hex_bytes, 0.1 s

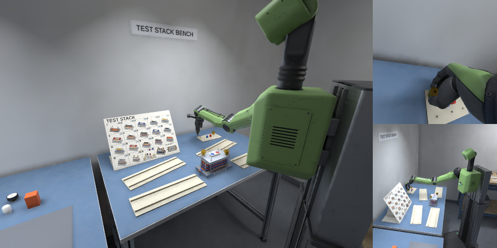R 93 494 1258, 2 100 1, 8 -1 100, 20, tips 15 30 124, 24 65 125, 6 65 125, -10 42 58. Base. Camera 559, 0 32 95, 100 -1 0

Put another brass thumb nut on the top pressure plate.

89D7777D17FA803795F2F80080080080080080080080080080080A7EC800800800
